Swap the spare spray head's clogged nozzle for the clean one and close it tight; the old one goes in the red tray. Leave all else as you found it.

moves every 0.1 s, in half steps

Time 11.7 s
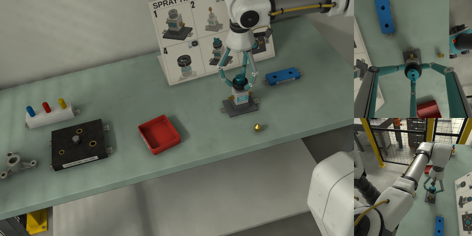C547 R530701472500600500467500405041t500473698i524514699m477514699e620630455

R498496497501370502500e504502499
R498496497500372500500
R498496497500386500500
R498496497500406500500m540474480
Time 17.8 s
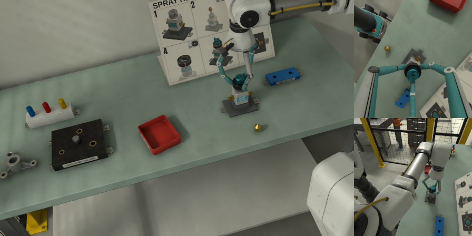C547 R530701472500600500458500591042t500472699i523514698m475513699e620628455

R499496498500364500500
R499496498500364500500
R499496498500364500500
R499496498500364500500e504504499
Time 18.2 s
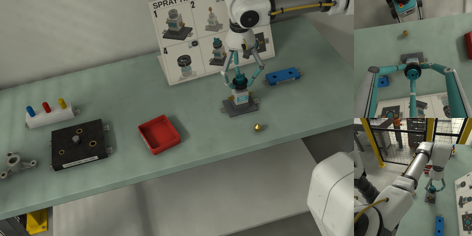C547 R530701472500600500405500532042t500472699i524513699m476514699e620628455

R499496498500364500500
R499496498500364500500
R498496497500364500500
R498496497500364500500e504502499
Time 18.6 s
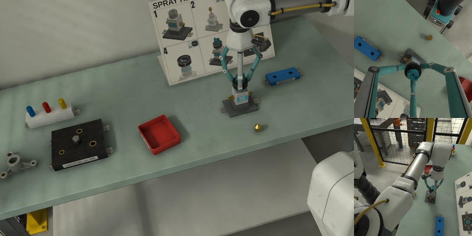C547 R530701472500600500412500453042t500472699i524513699m476514699e620629455

R498496497500364500500
R499496498500364500500
R499496498500364500500i478487492m521486492
R499496498500364500500e504502499
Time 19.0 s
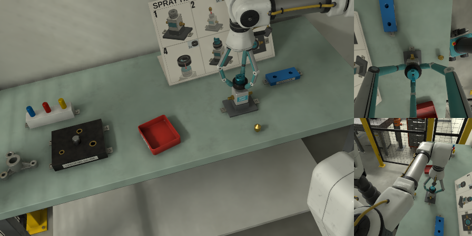C547 R530701472500600500474500403042t500473698i524514699m476514699e620630455

R498496497501364502500
R498496497501374502500
R498496497500392500500
R498496497500422500500
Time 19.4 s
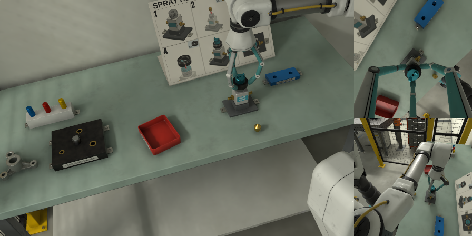C547 R530701472500600500544500410042t500473698i524514699m476514699e620630455

R498496497500456500500
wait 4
Rt500508498i489493497m511493497
Rt500501500i500500501m500500501
Rt500499500i501500500m499500500
R498498497500504500500t500498500i501501500m499501500
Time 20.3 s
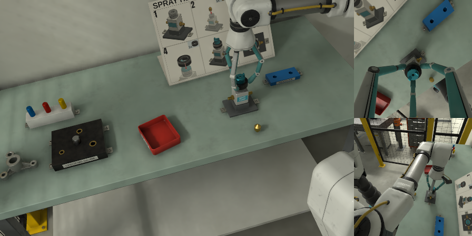C547 R530700472500600500555500417046t500471699i526515700m474515700e620631455

R501498497500526500500t500498500i501501499m498501499e504492499
R501498497500554500500t500497500i502501500
R501498497502590499500t500497500i502501500m497501500
R501498497502614499500t500497500i503501500m497501500
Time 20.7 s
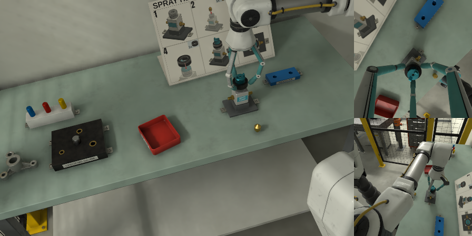C547 R530700472500600500531500405051t500468699i528516699m472516699e620630455

R499498498500628500500i502501500
R499498498500634500500t500498500i502501500m498501500e500496500
R499498498500636500500t500499501
R499496496500636500500t500499501
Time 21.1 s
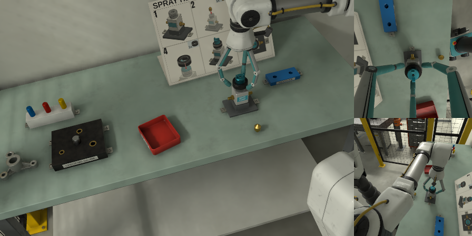C547 R530701472500600500454500411056t500466699i530517699m470517699e620629455

R499498496500636500500e500496500
R501498497500636500500
R499498498500636500500
R498498497500636500500e500496500
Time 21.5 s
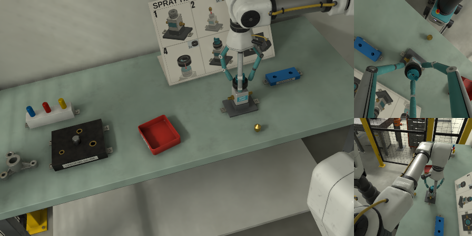C547 R530701472500600500404500473056t500465700i530517699m470517699e620629455

R498496497500636500500
R499496498500636500500
R499496498500636500500e500498500
R501498497500636500500
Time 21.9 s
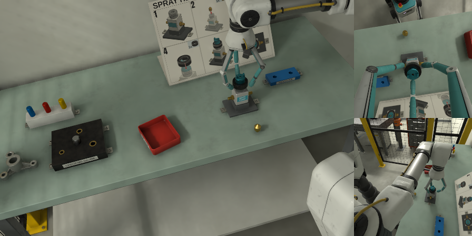C547 R530700472500600500414500551056t500465700i530517699m470517699e620628455

R499498496500636500500
R499498496500636500500e506492498
R499498496500636500500
R499498498500636500500
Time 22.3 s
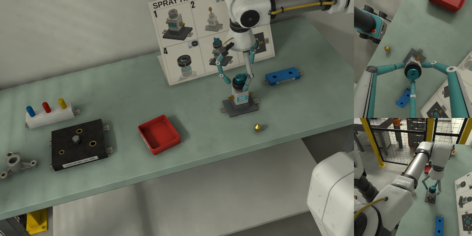C547 R530700472500600500479500598056t500465700i530517699m470517699e620627454

R499498498500636500500
R499498498500636500500e504498499
R501496497500634500500
R499496496500632500500
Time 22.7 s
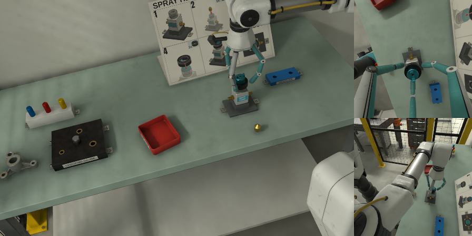C547 R530701472500600499557500582056t500465700i530517699m470517699e620626454

R498496497502616499500e502492499
R498498497502596499500
R498498497502560499500
hold
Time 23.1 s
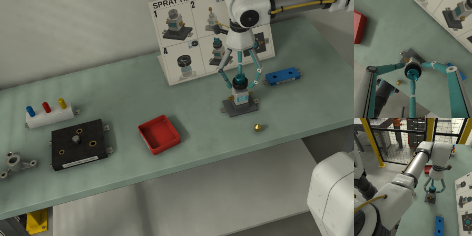C547 R530700472500600500593500535056t500465700i530517699m470517699e620625454

hold
hold
hold
Rt500506500i496498501m504498501
Rt500511500i491495501m509495501
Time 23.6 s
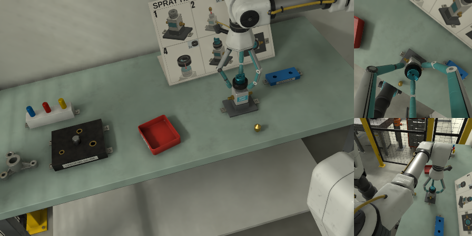C547 R530701472500600500595500532055t500466700i530517699m470517699e620625454

Rt500506500i495497500m505497500
Rt500505498i493496498m507496498
Rt500512496i485491495m515492495
Rt500519494i476486492m524487492
R501496497500486500500t500519495i477486492m524486492
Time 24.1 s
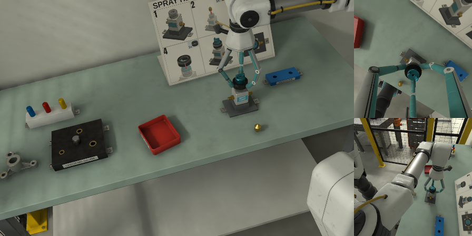C547 R530701472500600500595500533043t500473699i524514699m476514699e620625454

R501496497500460500500m523486492
R501496497500428500500
R501496497500398500500e503506501
R499496498500378500500
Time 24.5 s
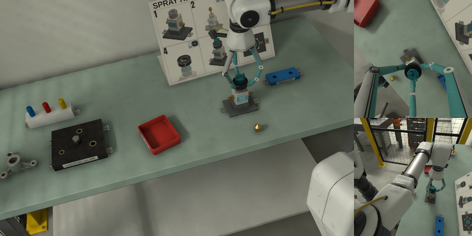C547 R530701472500600500571500570042t500473699i524514699m476514699e620626454

R499496498500368500500
R499496498500364500500e504504499
R501496497500364500500
R501496497500364500500
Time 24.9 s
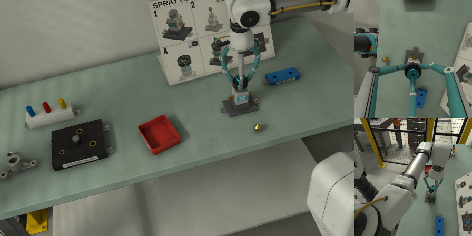C547 R530701472500600500498500600042t500473699i524514699m475514699e620627454

R499496498500364500500e504504499
R499496498500364500500
R499496498500364500500
R499496498500364500500
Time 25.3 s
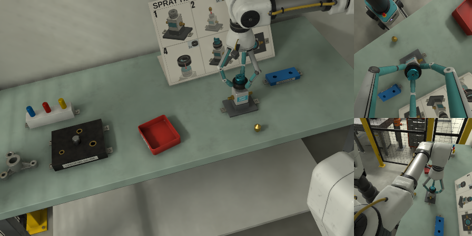C547 R530701472500600500426500567042t500473699i524514699m476514699e620628454

R499496498500364500500e498506501
R499496498500364500500
R499496498500364500500i478485492
R499496498500364500500e500502500
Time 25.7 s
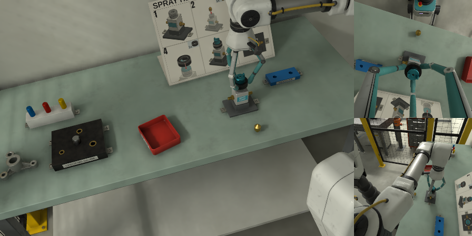C547 R530701472500600500400500492042t500473699i524514699m476514699e620629455

R498496497500364500500
R498496497500364500500
R498496497500364500500
R498496497500364500500e500502500
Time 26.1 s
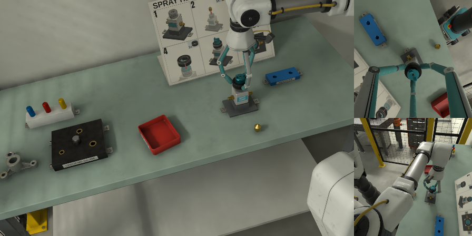C547 R530701472500600499438500422042t500473699i524514699m476514699e620630455

R498496497500364500500
R498496497500364500500
R499496496501362502500e503506501
R499496496501374502500
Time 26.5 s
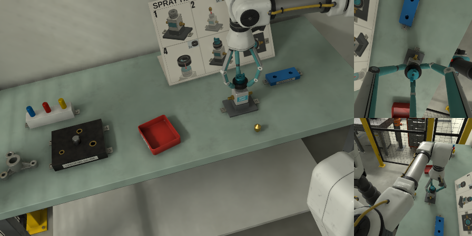C547 R530700472500600499515499401042t500473699i524514699m476514699e620630455

R501496497501392502500
R498496497502422499500
R498496497502456499500i479485492m522486492
hold
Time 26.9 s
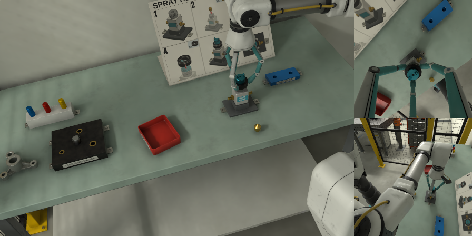C547 R530700472500600500555500416042t500473699i524514699m476514699e620631455

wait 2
Rt500514497i484488495m516489495
R501496497t500505499i494496499m506496499
Rt500499500i501500500m499500500
R499496498500504500500t500499500i501501500m499501500
R499496498500526500500t500498500i502501500m499501500e500496500
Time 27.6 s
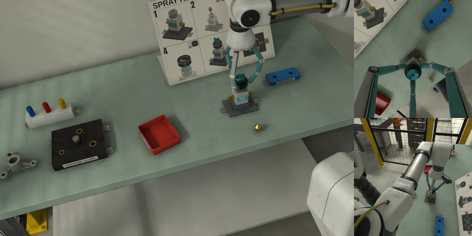C547 R530700472500600500554500416047t500471699i526515700m474515699e620631455

R499496498500556500500t500498500i502501500m499501500
R501498497500590500500t500496500i504502500m496502500
R499498496500614500500t500496500e500496500
R499498496500630500500
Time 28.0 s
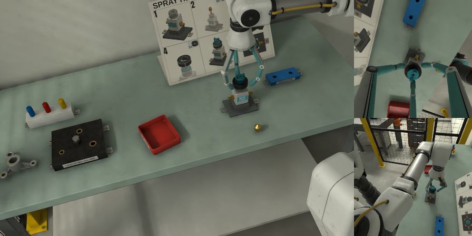C547 R530700472500600500503500400055t500467699i530517700m470517699e620630455

R498498497500636500500t500498500
R501498497500636500500e500500500
R501498497500636500500
R501498497500636500500e500496500
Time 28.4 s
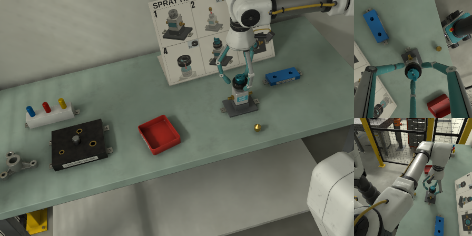C547 R530700472500600500429500430057t500465699i530517700m470517699e620629455

R498498497500638500500
R499498498500638500500e500496500
R499498498500638500500
R501498497500636500500e502490499
